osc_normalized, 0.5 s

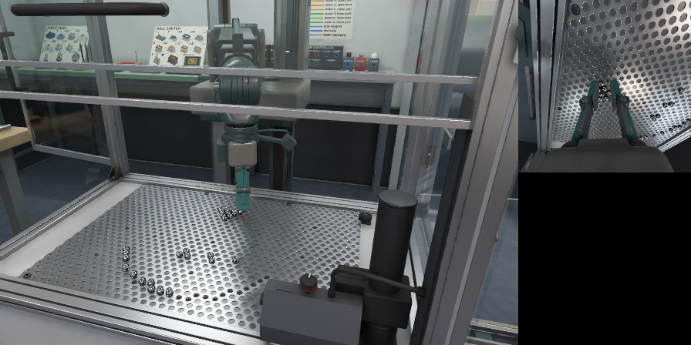R 592 194 39, 0 0 -100, 92 40 1, 19. Camera 1221 408 382, -88 -25 -39, -27 96 0

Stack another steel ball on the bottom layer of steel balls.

[0.599, -0.056, 0.075, -0.001, 0.004, -0.032, 0.60]
